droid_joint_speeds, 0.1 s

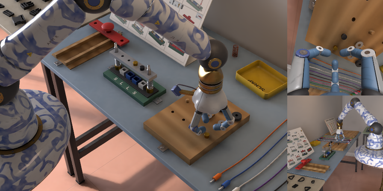R joints 35 44 -3 89 2 46 -37, 481 -309 64, 1 -1 -100, 100 -1 1, 26, tips 0 -20 132, 18 11 133, -18 10 132. Torso joints 534. Base. Camera -204 -871 988, 47 57 -67, 74 -67 -5

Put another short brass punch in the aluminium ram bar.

[-0.01, 0.11, 0.01, 0.02, 0.00, -0.13, 0.01, 0.82, 0.000, 0.000, 0.000, 0.000, 0.000, 0.000, 0.000, 0.000, 0.000, 0.000, 0.000, 0.000, 0.00]
